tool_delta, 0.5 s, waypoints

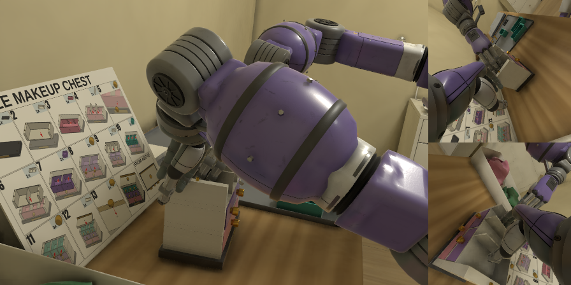R 21 286 706, -40 91 9, -20 1 -98, 77, tips 15 1 125, 21 92 126, 5 92 126, -12 93 122. L -38 259 552, -33 94 10, -29 0 -96, 30, tips 15 -24 125, 21 -69 125, 4 -69 125, -13 -70 122. Base. Camera 426, 3 32 95, 100 -9 0

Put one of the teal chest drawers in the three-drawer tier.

R487494467500500500499t500500500i500500500r500500500 L500500500500500500501t500500500i500500500m500500500r500500500 B500500500
